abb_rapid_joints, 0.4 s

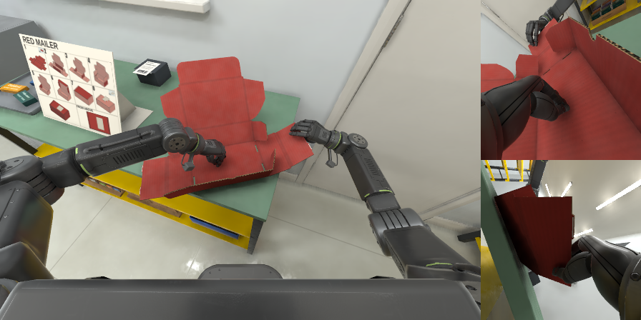R joints 29 30 -16 61 135 -76 -127, 574 -188 820, 53 76 -37, -25 56 79, 0, tips 13 33 104, 17 42 105, 4 43 105, -9 40 100, -23 41 91. L joints 63 46 -81 109 71 -48 -5, 474 77 773, 1 0 -100, -42 91 -1, 0, tips 11 -40 102, 18 -37 104, 5 -40 104, -10 -42 103, -23 -69 92. Torso joints 624. Base. Head 0 54. Camera 124 0 1284, 58 0 -81, 0 -100 0
T_ROB_R: MoveAbsJ [29.1,29.8,-16.4,60.8,135.2,-76.4,-126.8], vmax, fine, tool0;
T_ROB_R: g_MoveTo 0.0;
T_ROB_R: Set_thumb [13.1,32.8,104.0];
T_ROB_R: Set_index [17.5,42.4,104.7];
T_ROB_R: Set_middle [3.6,42.8,104.7];
T_ROB_R: Set_ring [-9.5,40.4,100.3];
T_ROB_R: Set_little [-23.0,40.5,91.5];
T_ROB_L: MoveAbsJ [62.8,46.3,-80.8,108.6,71.2,-48.5,-4.7], vmax, fine, tool0;
T_ROB_L: g_MoveTo 0.0;
T_ROB_L: Set_thumb [11.4,-40.4,102.0];
T_ROB_L: Set_index [17.5,-37.3,103.6];
T_ROB_L: Set_middle [4.8,-40.2,103.8];
T_ROB_L: Set_ring [-10.2,-42.1,102.5];
T_ROB_L: Set_little [-23.3,-69.5,92.2];
Set_torso [623.8];
Set_base [0.0,0.0,0.0];
Set_head [-0.1,54.4];

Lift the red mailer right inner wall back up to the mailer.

T_ROB_R: MoveAbsJ [29.0,33.2,-18.3,69.3,130.7,-71.2,-123.4], vmax, fine, tool0;
T_ROB_R: Set_thumb [14.2,62.8,87.9];
T_ROB_R: Set_index [15.3,18.3,89.6];
T_ROB_R: Set_middle [3.7,41.0,103.8];
T_ROB_R: Set_ring [-9.9,38.4,99.2];
T_ROB_R: Set_little [-23.0,40.6,91.5];
T_ROB_L: MoveAbsJ [62.2,46.1,-81.3,108.0,71.0,-48.0,-5.1], vmax, fine, tool0;
T_ROB_L: Set_thumb [17.6,-68.7,82.9];
T_ROB_L: Set_index [14.9,-21.7,94.3];
T_ROB_L: Set_middle [4.1,-31.8,100.0];
T_ROB_L: Set_little [-23.2,-69.5,92.2];
Set_torso [622.9];
Set_base [-0.1,-0.1,0.0];
Set_head [-0.2,54.3];
